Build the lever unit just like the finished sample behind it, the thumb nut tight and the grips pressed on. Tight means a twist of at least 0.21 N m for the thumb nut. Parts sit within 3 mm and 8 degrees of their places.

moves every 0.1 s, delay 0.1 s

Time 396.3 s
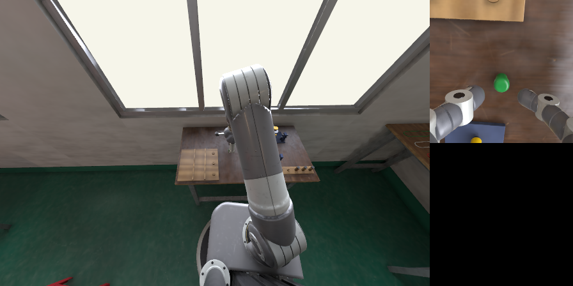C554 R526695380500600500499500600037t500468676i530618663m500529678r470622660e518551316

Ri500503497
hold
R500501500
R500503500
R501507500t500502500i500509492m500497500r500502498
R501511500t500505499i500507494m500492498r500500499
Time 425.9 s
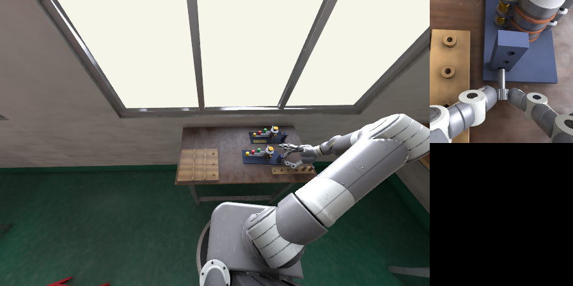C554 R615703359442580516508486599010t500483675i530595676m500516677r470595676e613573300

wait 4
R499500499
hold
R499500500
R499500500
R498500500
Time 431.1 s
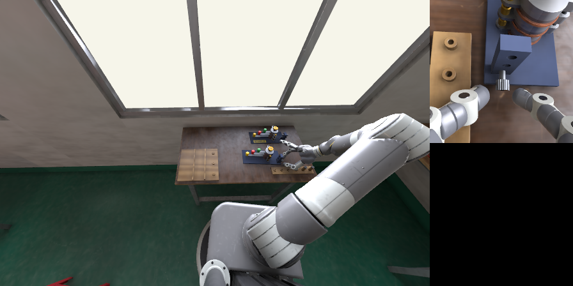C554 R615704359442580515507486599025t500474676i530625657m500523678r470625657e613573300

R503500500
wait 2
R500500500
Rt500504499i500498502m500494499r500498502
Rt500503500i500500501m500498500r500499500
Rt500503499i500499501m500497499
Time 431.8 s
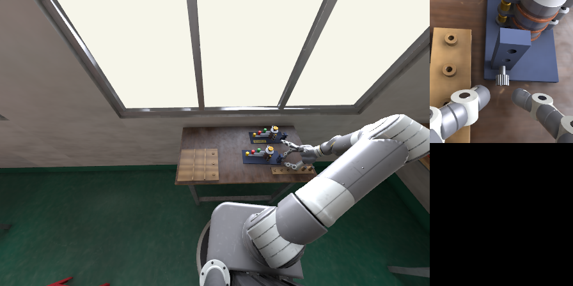C554 R616704359442580515507486599020t500476675i530625657m500520677r470624658e613574300

Rt500508498i500497503m500490497r500497502
Rt500501500i500500499m500499500r500503497
Rt500506499i500499500m500492498r500503497
Rt500500501i500502498m500501501r500507494
Rt500505499i500496503m500493498r500503498
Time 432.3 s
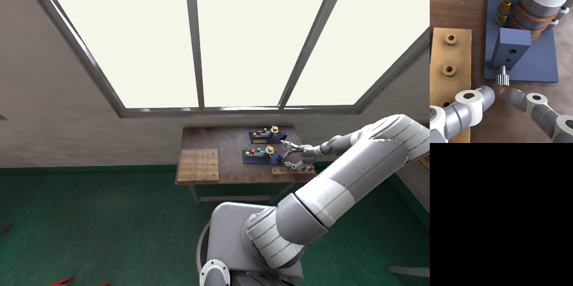C554 R616704359442580515507486599009t500481675i530622659m500513676r470618662e613574300

Rt500498501i500502498m500504502r500506494
Rt500503499i500499501m500496499r500502498
Rt500500501i500504497m500504502r500504497
Rt500503499i500501500m500496499r500501500
Rt500508498i500494505m500489496r500494505
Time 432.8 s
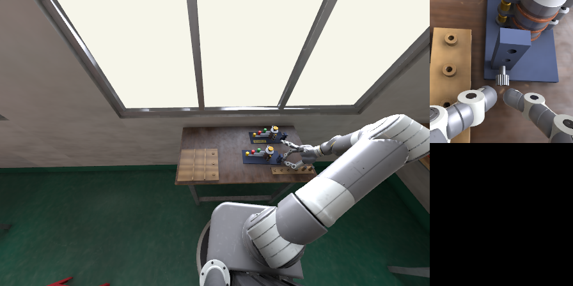C554 R616704359442580515507486599007t500483675i530624657m500513676r470625657e613574300

Rt500500501i500500499m500501501r500500499
Rt500503499i500499501m500497499r500499501
R499500500t500498501i500504496m500503502r500504497
Rt500504499i500498502m500493498r500498502
Rt500499501i500501499m500501501r500501499
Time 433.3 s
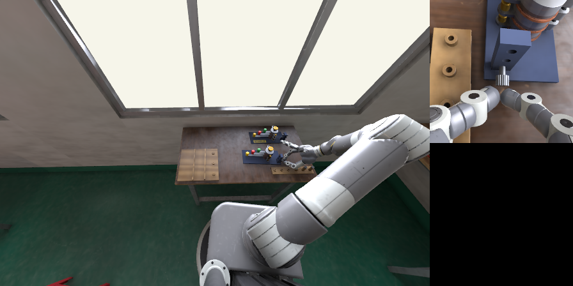C554 R615704359442580515507486599000t500486674i530622659m500509676r470623658e613574300

Rt500505498i500497503m500493497r500498501
Rt500499501i500502498m500502502r500504496
R499500500t500503499i500498502m500495499r500502498
R498500500t500502502i500503497m500500503r500506495
R497500500m500499502
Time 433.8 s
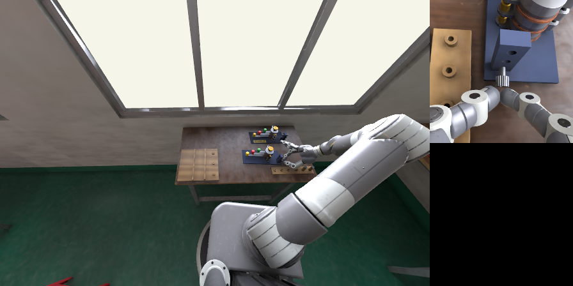C554 R615704359442580515507486599000t500487675i530622659m500507677r470619662e613573300

R497499500t500503501
R497500500t500502499m500497499
R496500500t500508496i500497503m500487494r500499501
R496500500t500514494i500493506m500479490r500494505
R497500500t500516493i500493506m500476488r500490508
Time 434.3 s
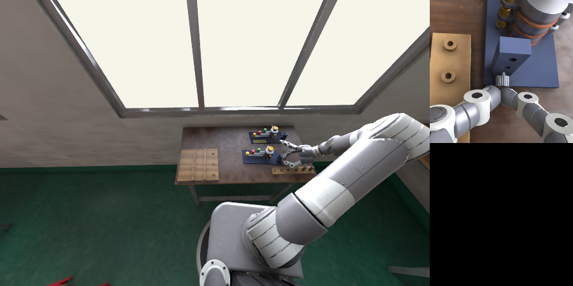C554 R613704359442580515507486599000t500488676i530622660m500506678r470622659e613573300

R497500500i500492506m500477488
R497500500t500515493i500492506r500492506
R497500500i500492506r500492505
R497500500t500513494i500492505m500481490r500492505
R497500500t500511495i500492505m500483491r500492505
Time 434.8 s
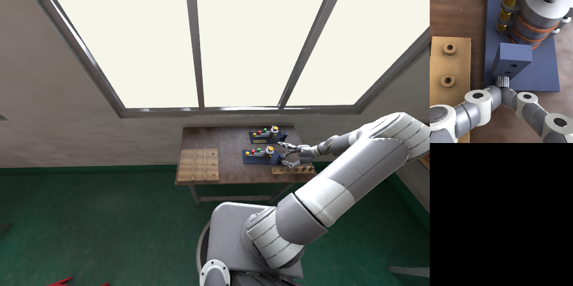C554 R612704359442580515507486599000t500490675i530610669m500505677r470609669e612572300

Rt500511495i500492505m500482491r500492505
Rt500513494i500492505m500480489r500492505
Rt500514494i500493503m500479489r500494503
Ri500496502
Ri500497501
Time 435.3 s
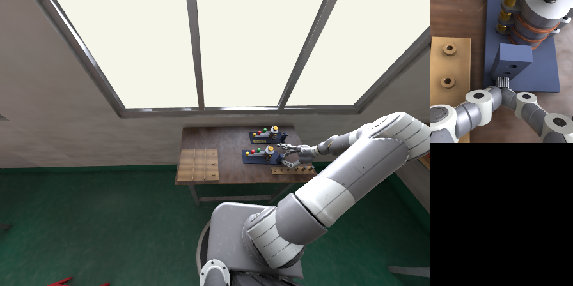C554 R612704359442580515507486599000t500490675i530596676m500505677r470597675e612572300

Ri500496501r500497501
R497499500i500497501
R496499501i500498501r500497501
R495500501
hold
R494500500
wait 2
R496500501
R497499500
R501499500t500509495i500508496m500485492r500508496
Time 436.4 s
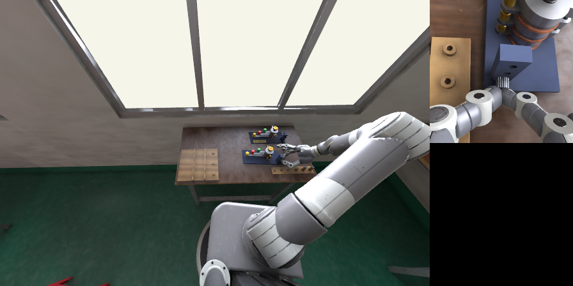C554 R612704359442580515507486599000t500490675i530595676m500505677r470594676e612572300

R505499500t500501499i500519490m500497498r500520489
R510498500500500499500t500494500i500522486m500508500r500519489
R513496499500500497500t500496501i500520486m500507501r500519487
R513490497499500492500t500492501i500514489m500510501r500514489e487484501
R512484495498501486500t500495501m500505501
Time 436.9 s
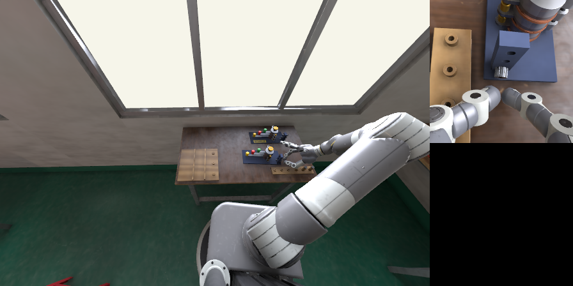C554 R617702358447583515507487599004t500485676i530622660m500513678r470620661e610569300

R509482495498501483500t500493500m500507500
R509483494498500483500t500496500m500503500
R509484495497500483500t500494500m500506500
R509484495497501483500t500496500m500503500
R508487494497501482500t500495500m500505500
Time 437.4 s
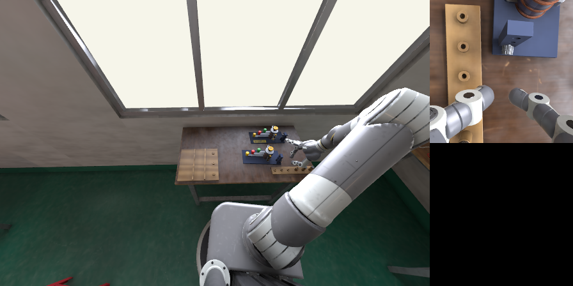C554 R623693355476596512505489599019t500477676i530624658m500520678r470624657e594553299

R508490494497500482500
R507493494498500482500m500503500
R507495494498501482500
R507496494498501482500
R507498494498501482500t500499500m500501500
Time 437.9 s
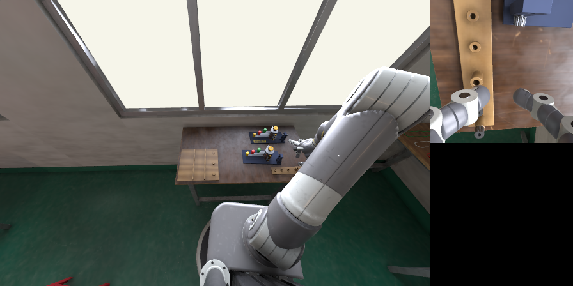C554 R629689352509599508503491600026t500474676i530624658m500524678r470624657e577544302

R507500493498501482500
R507501493498501482500
R506502493498501483500e460506524
R506502494498501484500e459511526
R507503494498501484500e454517531
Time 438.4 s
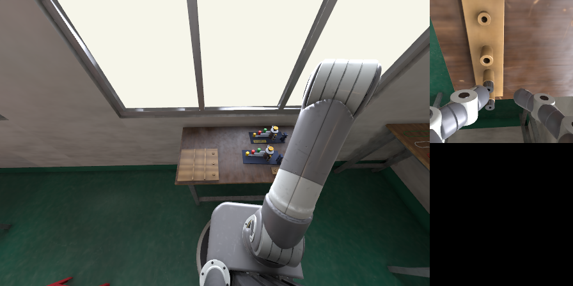C554 R633689348539592505503493600028t500474676i530624658m500525678r470624657e558545312

R506504494497501484500e448525535
R506505495498501484500
R507507495498501485500
R507508496498500488500
R505508497499500491500
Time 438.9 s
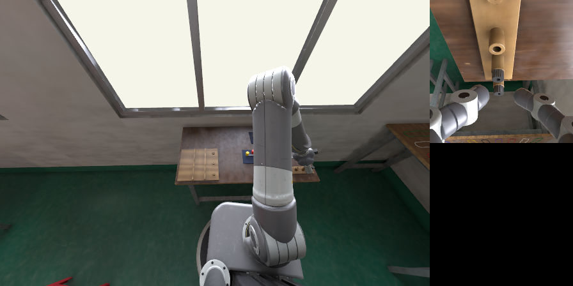C554 R637692345560580502503495600028t500474676i530624658m500525678r470624657e534561329

R503507498500500494500
hold
hold
hold
hold
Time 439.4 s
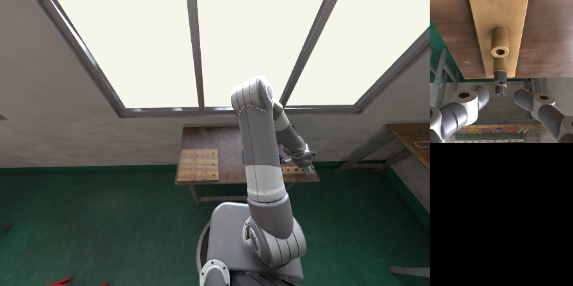C554 R638693345564576502503495600028t500474676i530624658m500525678r470624657e528567333

R500501500
R500503499m500499500
R500506499
R500508500t500501500
R500509500
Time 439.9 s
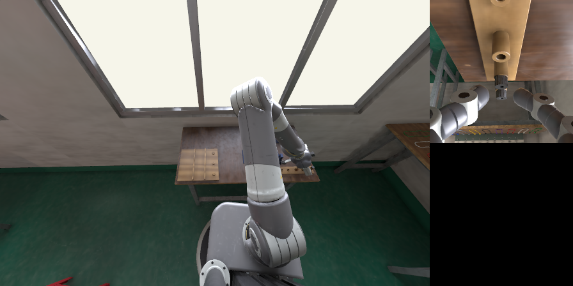C554 R638696344565576502503495600027t500474676i530624658m500524678r470624657e528569334

R499509499
R499506499
R500503500
R500502500
hold
